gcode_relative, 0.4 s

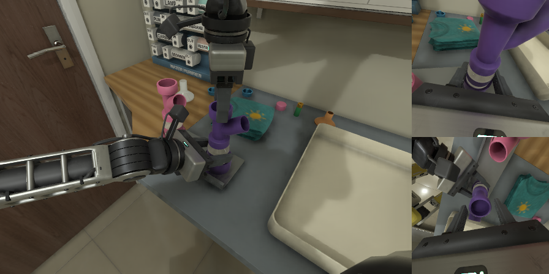R 398 -168 188, 0 0 -100, 94 -34 0, 59. L 397 -170 62, 21 -87 -44, -97 -24 0, 52. Base. Head -21 43. Camera 117 -30 395, 68 -26 -68, -36 -93 0

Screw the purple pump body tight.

T1 G91 G1 X0.0 Y-0.5 Z2.7 A-0.1 B0.3 C39.4 S56.8
T2 G91 G1 X0.0 Y0.0 Z0.0 A0.0 B0.0 C0.0 S42.0
